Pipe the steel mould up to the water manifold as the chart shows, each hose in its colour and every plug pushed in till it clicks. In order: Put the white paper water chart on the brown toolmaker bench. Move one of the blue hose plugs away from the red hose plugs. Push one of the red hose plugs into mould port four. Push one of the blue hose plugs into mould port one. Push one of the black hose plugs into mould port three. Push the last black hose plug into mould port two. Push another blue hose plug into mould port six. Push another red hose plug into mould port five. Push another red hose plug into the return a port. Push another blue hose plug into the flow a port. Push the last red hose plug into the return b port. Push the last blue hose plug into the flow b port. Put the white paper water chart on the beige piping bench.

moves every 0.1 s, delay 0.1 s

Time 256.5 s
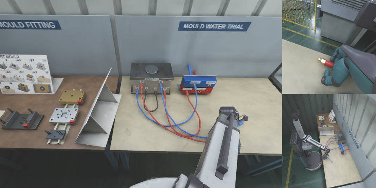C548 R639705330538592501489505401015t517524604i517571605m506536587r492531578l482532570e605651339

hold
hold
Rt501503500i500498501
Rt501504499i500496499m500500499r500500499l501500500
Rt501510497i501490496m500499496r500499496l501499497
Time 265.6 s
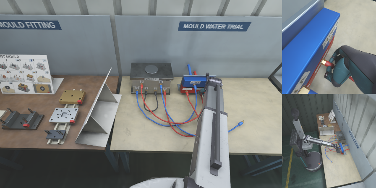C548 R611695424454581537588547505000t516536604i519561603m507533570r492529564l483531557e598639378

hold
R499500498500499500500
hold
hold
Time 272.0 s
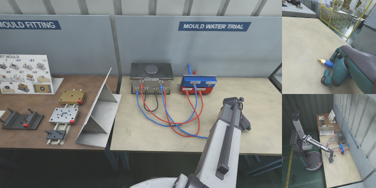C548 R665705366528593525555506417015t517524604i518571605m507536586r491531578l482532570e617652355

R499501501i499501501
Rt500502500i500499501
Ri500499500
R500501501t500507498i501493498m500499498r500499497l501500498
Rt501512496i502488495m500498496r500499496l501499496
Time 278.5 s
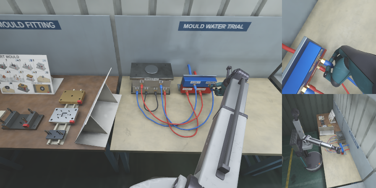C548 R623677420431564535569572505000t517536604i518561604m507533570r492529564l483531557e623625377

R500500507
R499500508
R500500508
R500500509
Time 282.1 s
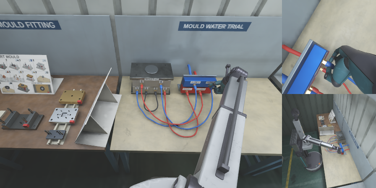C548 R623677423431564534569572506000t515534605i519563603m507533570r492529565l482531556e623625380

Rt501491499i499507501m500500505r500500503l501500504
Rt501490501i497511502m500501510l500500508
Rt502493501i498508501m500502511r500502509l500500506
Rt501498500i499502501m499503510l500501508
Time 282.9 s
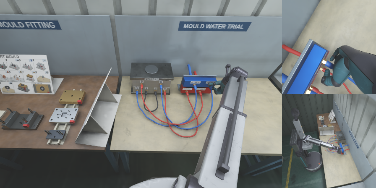C548 R624676423431564534569572505015t517524604i517572605m507536586r491531576l482532567e624624380

R515475487
R516468487l500500502
R513466489l500500501
R509471492l500500501
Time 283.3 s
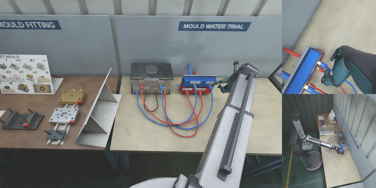C548 R630664417431564534569572505015t517524604i517571605m506536586r491531578l482533569e629614375

R505480496l500500501
R503488499
R501495500
hold
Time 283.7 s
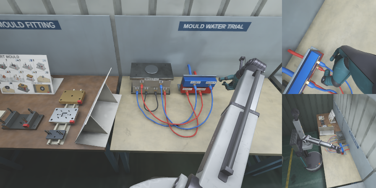C548 R632658416431564534569572505015t517524604i517571605m506536586r491531578l482532570e630608374

Rl501500501
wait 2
Rt501498503i500504505m500502503r500500501l500500501
Rt501489512i500514513m498513521r499503513l500501506
Rt500478516i502525513m497533533r497521534l497509521
Rt498473513i503526507m498552530r496555541l491539534
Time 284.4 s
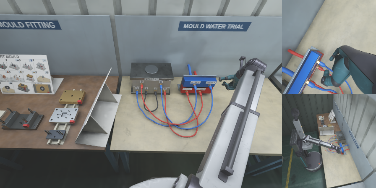C548 R632658416431564534569572505030t518517612i517581615m506544600r490533587l482533574e630609374

Rt498477506i504516501m499554515r497568525l492563522
Rm501535504l493556505
Ri501502500m500517499r501521497l497528495
Rr501508498l500509496
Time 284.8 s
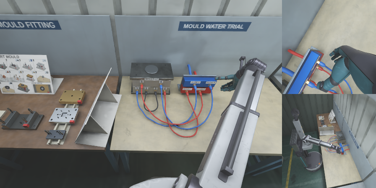C548 R632658416431564534569572505093t516491622i521602619m504602623r487601621l472595602e630609374

Rt499499500m500502500l500504498
R499499501t499503500i500499500m500498500r500500499
R493496499500501500500t499507500i500496501m500494500r500494500l499499501
R483492497499503499500t500510500i500493502m500491500r500491500l500495503
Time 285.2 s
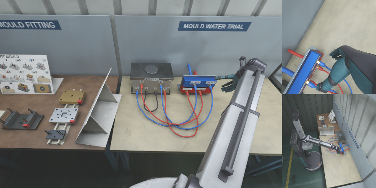C548 R631658416431564534569572505093t515492622i521602619m504603623r488604620l472601599e629608374

R464491493498505498500t500510500i500491503m500489500r500490500l500493504
R447492491498507498500t500510500m500489500r500490500l500493503
R438494488497508498500t500511500i500494501m500489500r500490500l500492503
R435496487497508498500t500510500i500494501m500489500r500490500l500491503
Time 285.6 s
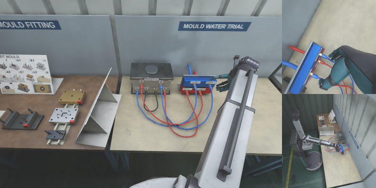C548 R615654413436566539571570498072t515505622i521593622m504590623r488591620l472592603e609605369

R434496488497507498500t500508500i500492501m500489500r500490500
R434495488497505498500t500506500i500490501m500495500r500490500l501494502
R435495488496504498500t500505500i500489500m500495500r500496500l501494502
R435495488496504498500t500505500i500491500m500496500r500496500l500493502
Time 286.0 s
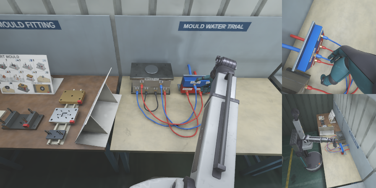C548 R588652407443571542573567488051t515515622i521582623m504579623r488579620l472583606e582602363

R435495488497503499500t500499500i500501500m500498500l500497501
R435494488497502499500t501516496i500493499m500493498l500498500
R436493488496501499500t500498500i500497500m500499500
R435491488496500498500t500499501i500498500l500499500
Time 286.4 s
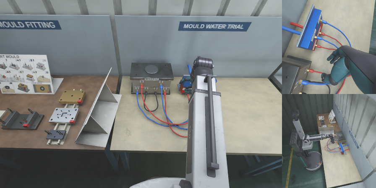C548 R561650402447574541575564481035t516524621i521575623m504573622r488576620l472578607e557600358

R436490489496498498500t499495501
R436489489497497499500l500499500
R437488489497496499500t500501500
R437487489496495499500
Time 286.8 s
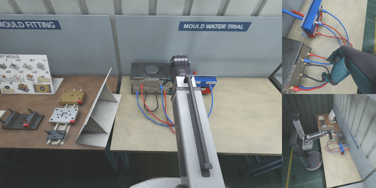C548 R534646396449578537577560480040t515520622i521575623m504575623r488576620l472577607e535596355

R437486489496494499500l501499500
R437485489497493499500
R437485489497492499500
R437485490497492498500
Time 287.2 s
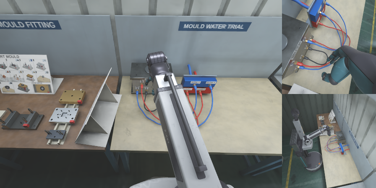C548 R508640391449581530581557483040t515520622i521575623m504575623r488576620l473576607e513590353

R437484490497491498500
R437483490497490498500
R437484490497489499500
R438485491497489499500
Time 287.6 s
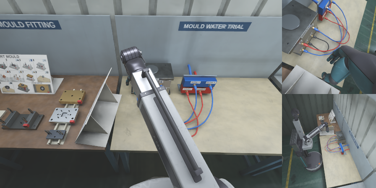C548 R481634386450584521585552492040t515520622i521575623m504575623r488576620l473576607e490584352

R439487491497489498500
R442490492497489498500
R453495494498491499500
R466500497499494500500
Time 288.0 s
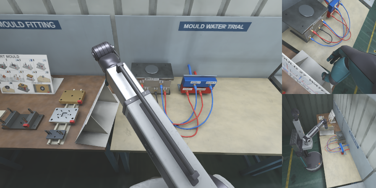C548 R456629381451587510587549502040t515520622i521575623m504575623r488576620l473576607e469580352

R480504499499496501500
R489506500
R496504501500499500500
hold
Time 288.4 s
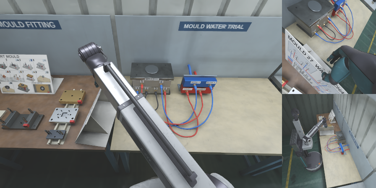C548 R448631380451587507587549506040t515520622i521575623m504575623r488576620l473576607e464581352

hold
R501500501
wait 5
R502499502
hold
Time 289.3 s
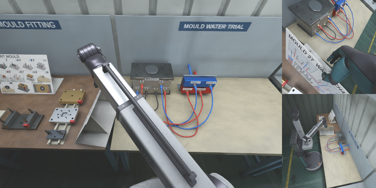C548 R448631380451587507587549506040t515520622i521575623m504575623r488576620l473576607e464581352

hold
hold
R499506501
R497514502500500501500
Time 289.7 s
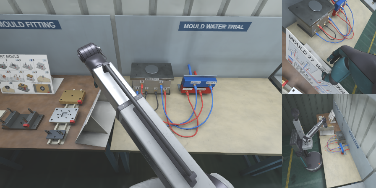C548 R448631380451587507587549506040t515520622i521575623m504575623r488576620l473576607e464582352

R493521502
R491524502
R491522502
R492517502
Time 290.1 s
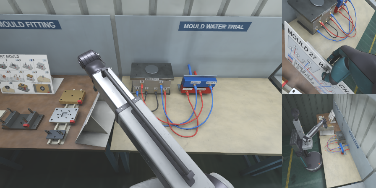C548 R444641381450586507587549506040t515520622i521575623m504575623r488576620l473576607e461590353

R495511502
R497507501
hold
hold
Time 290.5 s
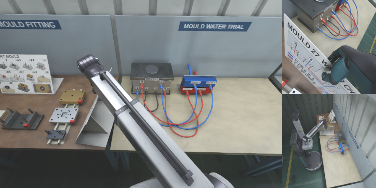C548 R442644381450586507587549507040t515520622i521575623m504575623r488576620l473576607e459592353

Rt500502500i500497500m500498500r500497500l499493501
Rt500505500i500494500m500495500r500494500l499490501
Rt500505500i500494500m500495500r500494500
Rt500505500i500494500m500495500r500494500
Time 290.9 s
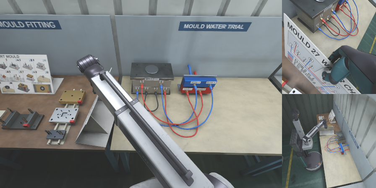C548 R442644381450586507587549507031t515524622i521570623m504571623r488571620l472567608e459592353

Rt500504500i500494500m500495500r500493500l500496500
Rt500504500i500494500m500495500r500494500l500494500
Rt500505500i500493499m500495500r500493499l500492500
Rt500505500i500494499m500495500r500493499l501492499
